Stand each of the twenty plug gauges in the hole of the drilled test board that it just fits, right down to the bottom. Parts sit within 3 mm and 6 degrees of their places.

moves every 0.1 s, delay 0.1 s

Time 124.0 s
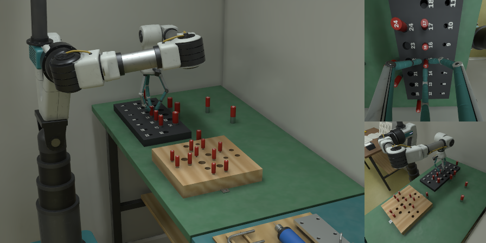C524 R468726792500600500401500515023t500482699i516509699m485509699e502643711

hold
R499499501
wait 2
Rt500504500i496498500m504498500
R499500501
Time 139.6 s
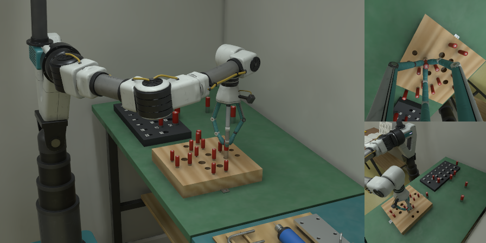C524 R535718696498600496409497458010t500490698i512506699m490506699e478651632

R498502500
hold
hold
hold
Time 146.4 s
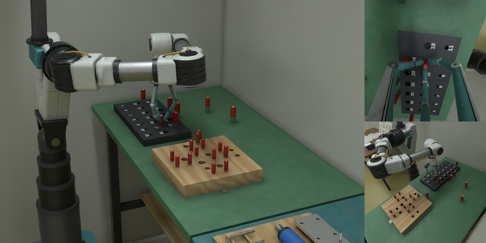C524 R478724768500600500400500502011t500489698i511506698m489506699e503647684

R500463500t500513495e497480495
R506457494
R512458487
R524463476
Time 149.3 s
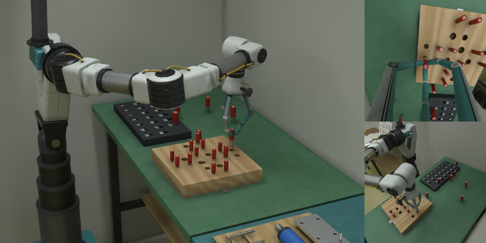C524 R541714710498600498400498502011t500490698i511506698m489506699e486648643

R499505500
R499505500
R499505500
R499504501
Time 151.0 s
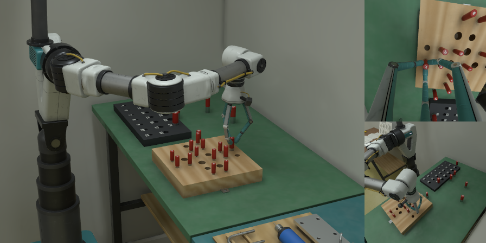C524 R541723710499600499400499502011t500490698i511507698m489507699e486651642

R499500501
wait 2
Rt500505498i490495496m510495496
Rt500499500i500500501m500499500
R499498501i501500500m499500500
Rt500499500i501501500m499501500
Rt500498500i501501499m499501500
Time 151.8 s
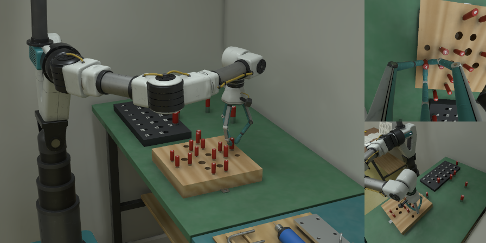C524 R541723710499600499400499502016t500487698i513508699m487508699e486651642

R498497500t500497500i502501500m498501500
R498492500i502501500m498501500
R498485500e499493499
R498478502t500497500m498501500
R495474504t500497501i501501500
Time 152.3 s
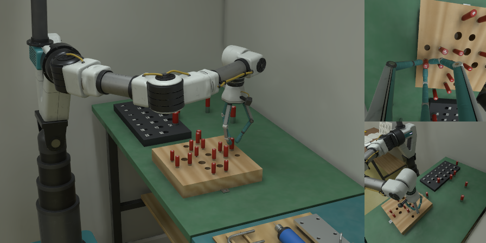C524 R541720710499600499400499502020t500485698i515509699m485509699e486650642

R486475514t500497501
R476480524t500498501
R465488536
R457496545500500500500
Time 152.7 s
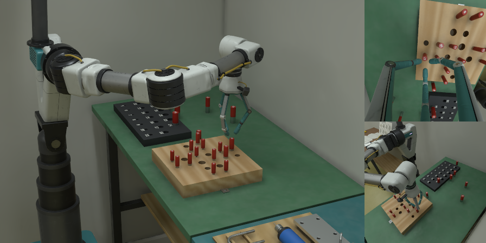C524 R535712717499600499400499502025t500481699i516510699m484509699e487647644

R453502550501500499500
R452507550i501500501
R457512544e511501518
R464515536m499500500e509500515
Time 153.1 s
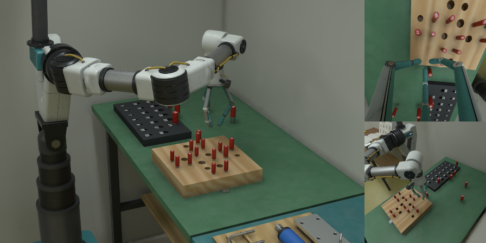C524 R522714731500600499400500502025t500481700i517510699m484509699e491647650

R476515525e506504509
R485514514e503505504
R493509506
hold
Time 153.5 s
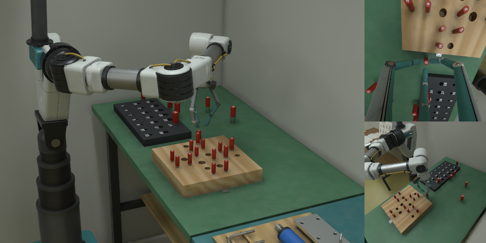C524 R514720739500600499400500502026t500481700i517510700m483509699e493648653

hold
hold
R499502500
R499506500
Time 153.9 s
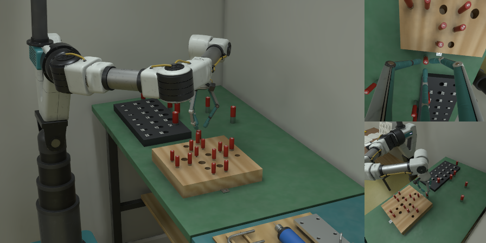C524 R514720739500600500400500502026t500481700i517510700m483509699e493648653

R499512499
R499515500
R498514500
R498510500
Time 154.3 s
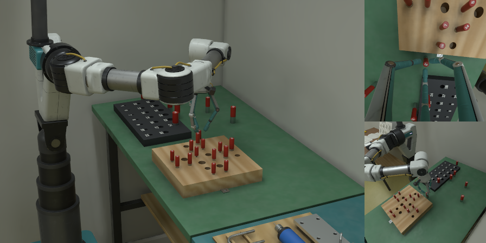C524 R514725739500600500400500502026t500481700i517510700m483509699e493650653

R498505501
hold
R499500501
hold
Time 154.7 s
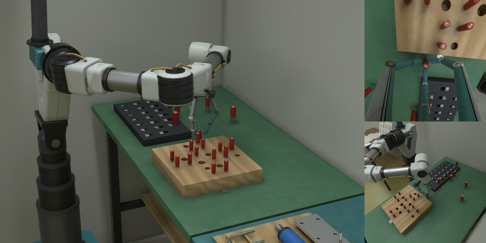C524 R514726739500600500400500502026t500481700i517510700m483509699e493651653

hold
Rt500505500i495497500m504498501
R499500500
Rt500505500i495497500m504498500
Rt500501500i498499499
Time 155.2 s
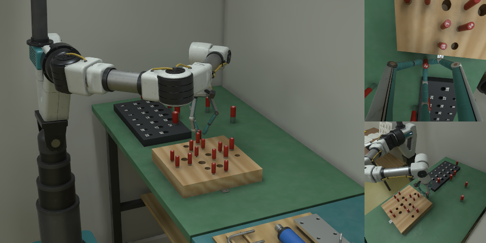C524 R514726739500600500400500502017t500486700i513507700m486508700e493651653

Rt500504498i493496497m507496497
R498498501t500510496i486492494m514492494
R498492501t500516494i480488491m521488491
R498484501t500514495
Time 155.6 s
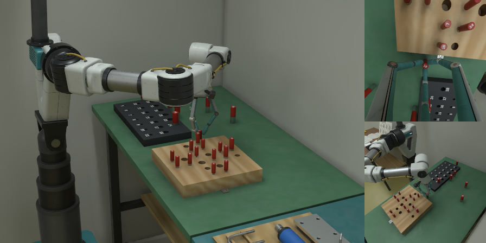C524 R514726738500600500400500502013t500488698i511506699m488507699e493651653

R499470500i481490492
R500459499
R504451493500497500500
R510449486500494500500
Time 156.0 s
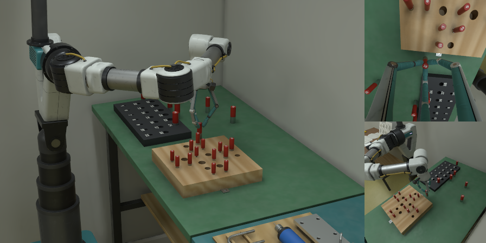C524 R515713737500600500400500500012t500488698i511506699m488507699e492647652

R519453475500490500500
R527458465499488500500e488489483
R533467457499485500500e486492481
R537475452499483500500
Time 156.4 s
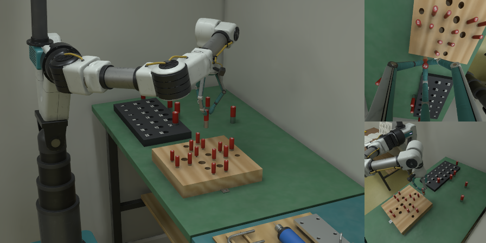C524 R523701728500600500401500488012t500488698i511506699m488507699e489643647

R539485450499482500500
R540491450499483500500
R536496455499485500500
R530500461499487500500
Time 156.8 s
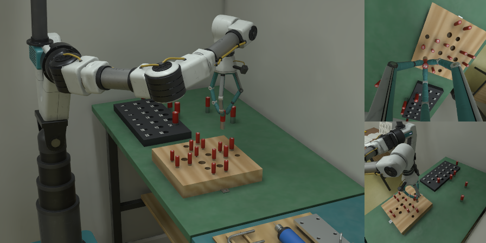C524 R538697710499600499406499467012t500488698i511506699m488507699e485643642

R524509468499489500500
R519519475499490500500
R513530482499492499500
R509535488499494499500
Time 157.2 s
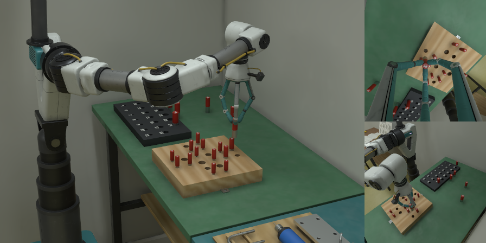C524 R544703702498600498409498458012t500488698i511506699m488507699e484646640

R503531494499496499500
R501522498
R499512501
hold
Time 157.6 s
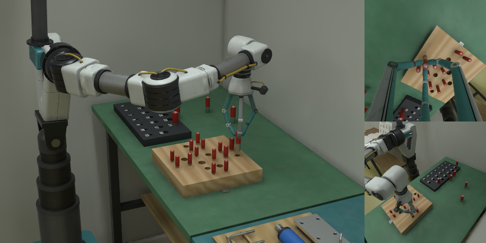C524 R545712700499600498411498455012t500488698i511506699m488507699e483649639

Ri480491491
hold
hold
R498500500501500500500
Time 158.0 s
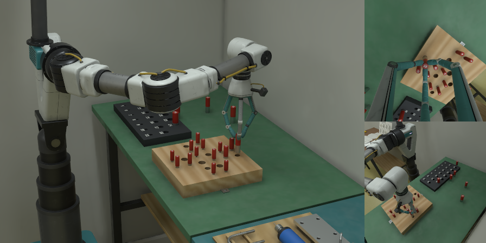C524 R545713700499600498411498455012t500488698i510506698m488507699e483649639

R498503499502500500500
R499505499
R499505500
R499504501501500500500e499498499
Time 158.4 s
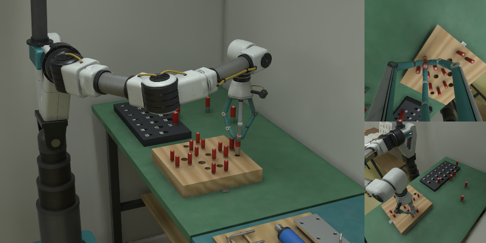C524 R545714700499600499411499455012t500488698i510506698m488507699e483650638

R498504501e499498499
R498503500e499499499
R498503500e500504499
R499502500e500504499
